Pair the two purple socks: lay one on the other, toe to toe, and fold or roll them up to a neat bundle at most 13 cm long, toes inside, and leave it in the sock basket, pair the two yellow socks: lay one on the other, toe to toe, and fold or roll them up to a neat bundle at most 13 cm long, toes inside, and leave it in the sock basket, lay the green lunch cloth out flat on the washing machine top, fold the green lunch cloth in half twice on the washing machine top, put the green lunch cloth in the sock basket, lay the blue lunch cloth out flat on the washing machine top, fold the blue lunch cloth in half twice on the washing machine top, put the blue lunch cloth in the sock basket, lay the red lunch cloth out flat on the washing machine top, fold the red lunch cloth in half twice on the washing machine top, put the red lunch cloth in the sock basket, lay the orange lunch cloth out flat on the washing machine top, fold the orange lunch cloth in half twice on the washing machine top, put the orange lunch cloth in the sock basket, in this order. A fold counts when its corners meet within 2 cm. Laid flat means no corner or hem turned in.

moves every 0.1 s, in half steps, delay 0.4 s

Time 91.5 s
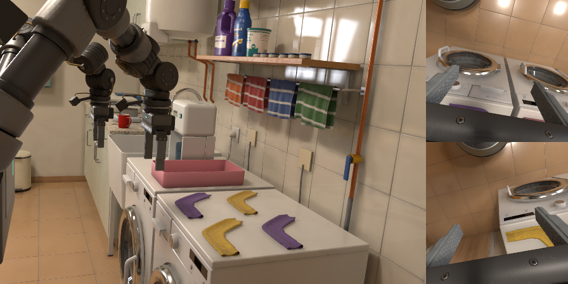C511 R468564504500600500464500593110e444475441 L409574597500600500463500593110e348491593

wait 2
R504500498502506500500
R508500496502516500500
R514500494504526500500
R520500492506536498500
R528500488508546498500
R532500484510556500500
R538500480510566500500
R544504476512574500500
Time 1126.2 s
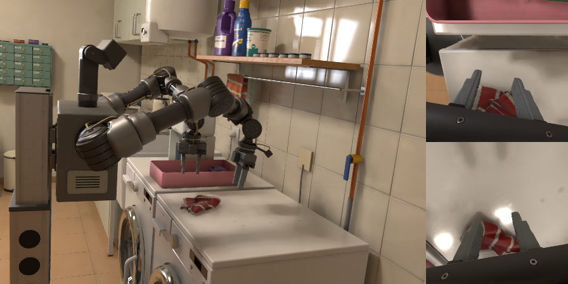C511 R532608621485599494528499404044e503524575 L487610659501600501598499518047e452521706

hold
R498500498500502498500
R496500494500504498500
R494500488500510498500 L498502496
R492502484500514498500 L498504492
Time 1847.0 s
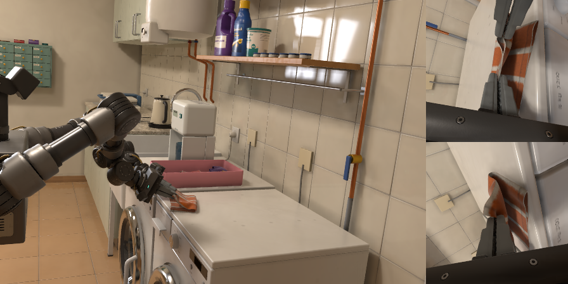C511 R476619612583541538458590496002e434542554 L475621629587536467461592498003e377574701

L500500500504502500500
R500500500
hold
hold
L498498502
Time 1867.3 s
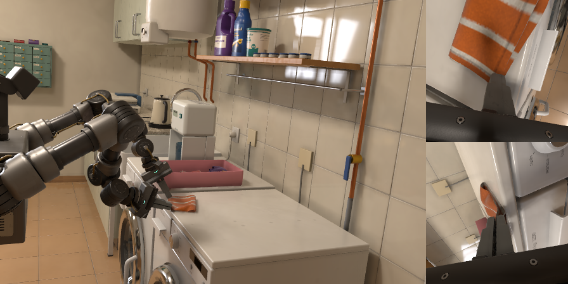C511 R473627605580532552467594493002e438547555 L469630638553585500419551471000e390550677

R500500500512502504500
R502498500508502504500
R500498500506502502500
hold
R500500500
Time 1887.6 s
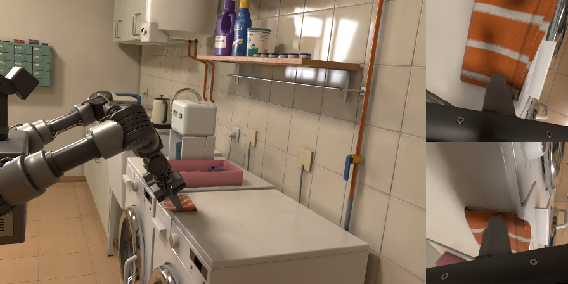C511 R481629606540584537419551472000e451545525 L471629634553585500419551471000e392551674

R494506498 L492508498
hold
hold
hold
R500500500 L498502500500500500500
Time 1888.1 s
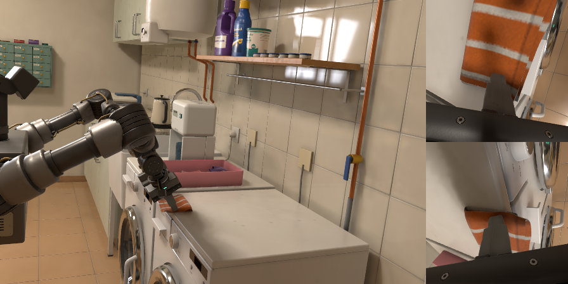C511 R477629605540584537419551472000e450544524 L467629632553585500419551471000e391549674

R500494498500500498500 L498496500
R500484500500500496500 L498486500502500496500
R498476500502500494500 L498478500502500494500
R496476498504500492500 L496474500502500492500
R496480498504500492510 L496478500504500492510
R496488498502500492507 L496488498504500492507
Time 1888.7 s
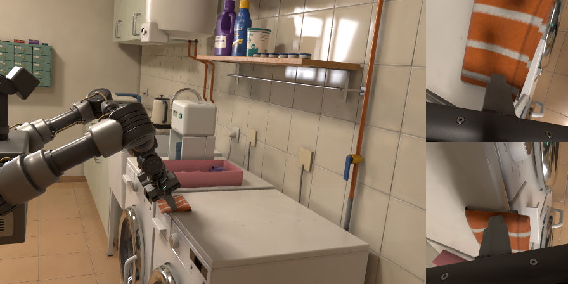C511 R477628605541584537419552472000e450543524 L467628632554584501419552471000e391548675

R492492498502500490507 L494494496504500490510
R486496494504500488500e490486504 L488496496504500488500
R480496494506500486505 L482494496504500486510
R476496490506500484500 L478496496506500486500
R476496490506500484509 L476496496506500484505
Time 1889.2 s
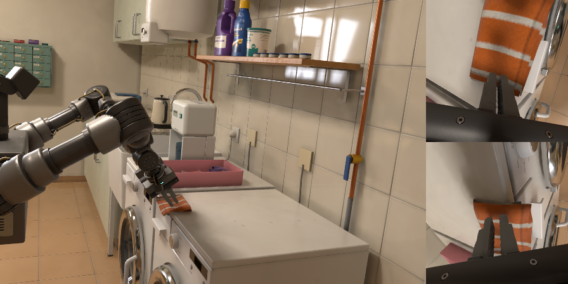C511 R476624604546580539423558473010e448540523 L466623632560580503423558473005e389545675

R474496490506500484500 L476496496506500484500
R472496490506500484505 L476496494506500484505
R472496490504500486500 L476496494506500486500
R474496488504500486505 L476496494504500486504
R478498490504500488500 L480496494504500488500
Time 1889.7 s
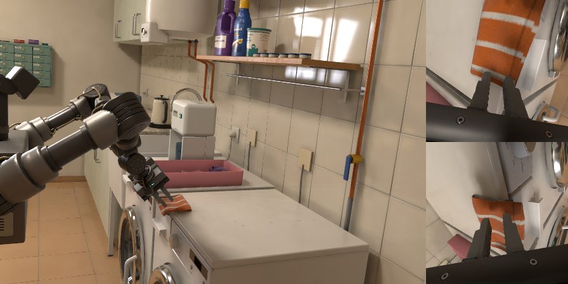C511 R470622602556571543432569476019e446537525 L460622631570571506432569476020e387543675

R480498492504500490505 L482498496504500490505
R486498494502500492500 L488498496504500492500
R490498496 L492500498
R496500498500500498500 L496500498
hold
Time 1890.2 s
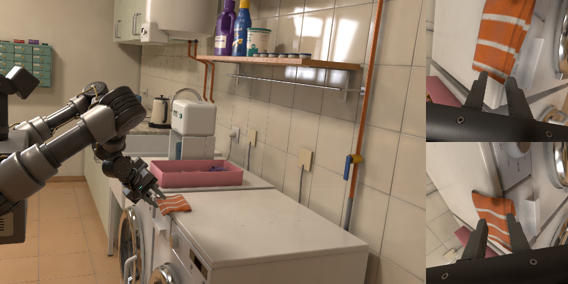C511 R465622600563563545439577479034e442535530 L455621630577563509440577479034e388542673

hold
R500500500
hold
R500500500500502498504 L500500500500500498504
R500502500502502496500 L500502500500500496500
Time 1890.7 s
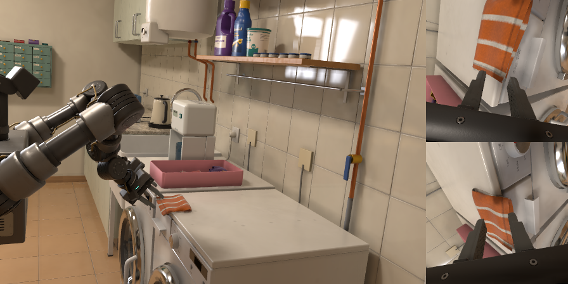C511 R463621599565560546442579479034e440533533 L454621629579561509442579480034e389541670

R502504502502500494507 L500506500502500494504
R504506502504500492500 L502508500504500492500
R506508502504500490504 L502508500504500490504e516502472
R504510502504500488500 L502508500504500488500
R504510500504500488505 L502508500504500488503
R502512500504500490500e484510542 L502510500504500490500
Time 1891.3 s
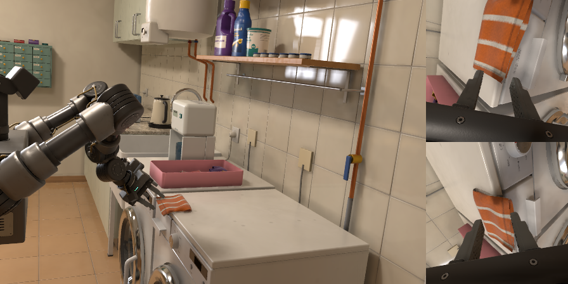C511 R463622600568557546445581481041e440534536 L454622629581558510445581481042e390542669

R504514500504500490505 L502512502504498490504
R502516502504500490500 L502514500504498488500
R502518502504500488505 L500514500504500488503
R502518500504500488500 L502514500504500490500e524504446
R502516502504500490505 L502512502504500490503e521498434
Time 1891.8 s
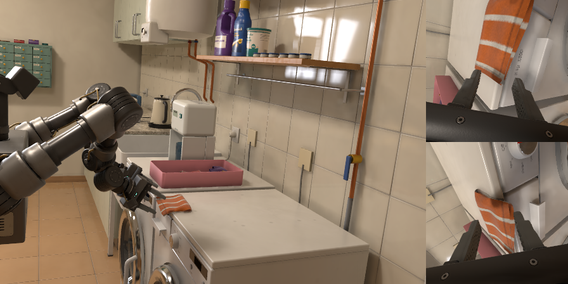C511 R464625600573549548453587484055e437537546 L454625630586549512453587483053e395543662

R500516500504500490500 L502510500504500490500e521498424
R502514500502500490505 L500510500504500492504e519502424
R502510502502500492500 L502508502504500492500e517502426
R504506504502502494500 L504504502502500494500e512506438
R506504502502502494500 L506502502502500494500e510506458
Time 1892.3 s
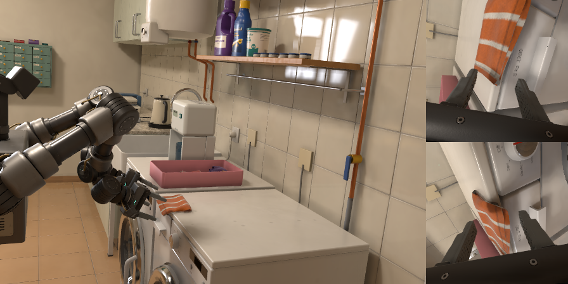C511 R465629600577540550461591487065e431543560 L455628630590540513461591486059e401544648

R510502504 L510502502502498496500e508510480
R514502504502500496500 L512502506502498496500e506512500
R520502506502500496500 L518502506502500496500e504510516
R522502506502500496500 L520502508502500496500e502510526
R524500508500500496500 L520502508e498508534
